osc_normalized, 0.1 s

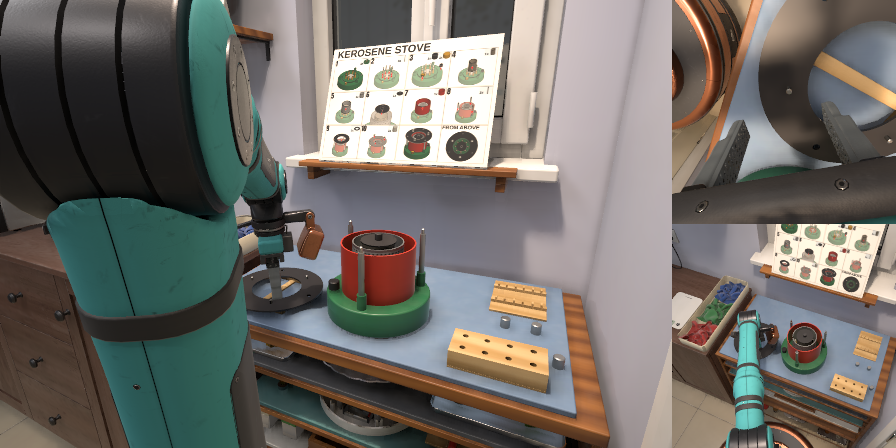R 401 307 76, 2 -3 -100, 66 75 -1, 70. Camera -87 -268 449, 73 61 -31, 63 -78 -3

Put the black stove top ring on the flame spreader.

[-0.003, 0.002, 0.000, 0.000, 0.010, -0.006, -0.27]
